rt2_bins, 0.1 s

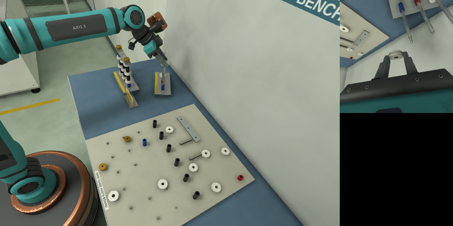R 785 -123 231, 49 -39 -78, 62 79 0, 34. Base. Camera 304 -654 701, 48 45 -75, 76 -64 10

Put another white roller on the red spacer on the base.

0 138 140 125 128 128 128 253 128 128 128
